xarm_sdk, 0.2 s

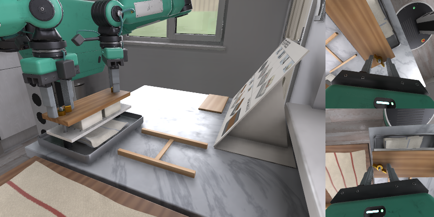R 392 -348 901, 0 0 -100, -14 99 0, 42. L 394 -149 901, 0 0 -100, -75 67 0, 40. Base. Camera 793 -641 1089, -39 83 -39, 90 43 1
right.set_servo_cartesian([392.3, -348.4, 900.7, -179.9, 0.0, -171.9])
right.set_gripper_position(323)
left.set_servo_cartesian([393.8, -149.3, 901.4, -179.9, 0.2, -131.7])
left.set_gripper_position(312)
base.move(0.0, 0.0, 0.0)

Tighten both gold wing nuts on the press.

right.set_servo_cartesian([392.4, -349.6, 922.2, -180.1, -0.2, -168.3])
right.set_gripper_position(431)
left.set_servo_cartesian([393.4, -148.0, 922.6, -179.9, 0.2, -128.5])
left.set_gripper_position(432)
